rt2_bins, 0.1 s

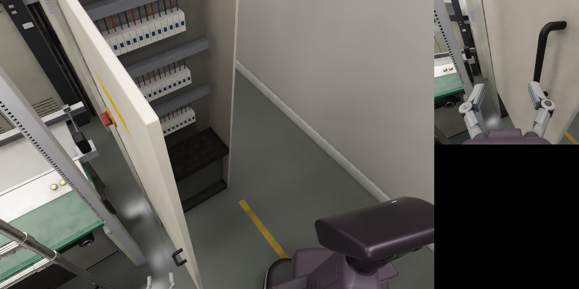R -109 687 1071, 93 36 0, 36 -93 0, 60. Camera -275 446 2124, 57 13 -81, 20 -98 -1

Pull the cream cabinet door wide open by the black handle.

0 126 131 128 128 129 130 0
